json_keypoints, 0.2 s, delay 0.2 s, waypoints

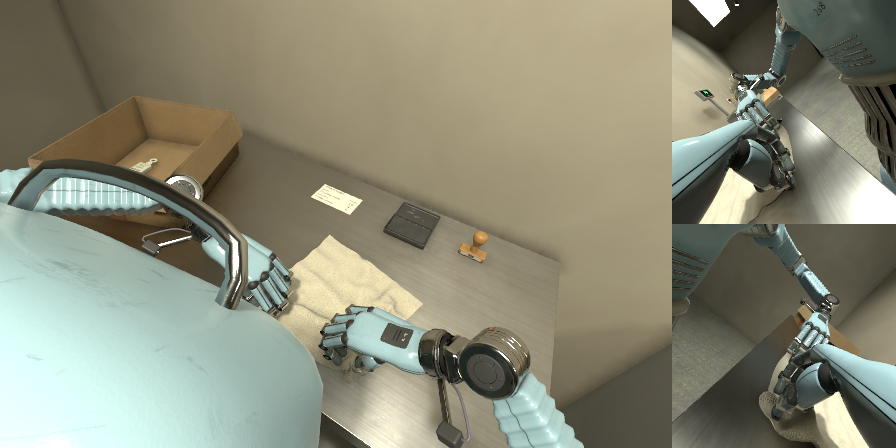R 378 -26 918, -1 6 -100, -1 100 6, 16, tips 16 73 128, 25 105 127, 7 106 127, -11 105 123, -28 109 106. L 378 174 916, 3 -7 -100, 3 100 -7, 7, tips 17 -79 125, 24 -103 127, 7 -104 127, -11 -103 122, -27 -105 106. Camera 135 -91 1462, 66 33 -68, 51 -85 9
{"right": {"points": [378.5, -33.5, 1037.9, 378.1, -44.1, 917.0, 377.6, -8.0, 919.2], "thumb": [16.0, 72.7, 127.6], "index": [24.5, 105.3, 127.1], "middle": [6.6, 105.5, 127.1], "ring": [-11.4, 105.3, 122.6], "little": [-27.8, 108.6, 106.1]}, "left": {"points": [374.5, 182.0, 1036.2, 378.4, 187.3, 915.6, 377.7, 160.1, 917.4], "thumb": [16.6, -79.4, 125.1], "index": [24.3, -102.6, 127.2], "middle": [6.5, -103.5, 127.0], "ring": [-11.4, -102.6, 122.3], "little": [-27.5, -105.5, 106.2]}}

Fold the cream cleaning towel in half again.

{"right": {"points": [379.5, -39.6, 1034.3, 378.8, -62.4, 912.7, 378.1, -2.3, 916.3], "thumb": [16.5, 56.5, 126.7], "index": [24.5, 113.9, 127.1], "middle": [6.7, 113.6, 127.1], "ring": [-11.5, 114.8, 122.6], "little": [-27.8, 117.5, 106.1]}, "left": {"points": [374.5, 187.1, 1034.8, 379.2, 206.0, 913.5, 377.8, 154.1, 916.5], "thumb": [17.0, -65.7, 124.1], "index": [24.9, -112.6, 127.1], "middle": [6.5, -111.9, 126.7], "ring": [-11.4, -112.2, 122.3], "little": [-27.5, -115.3, 106.2]}}
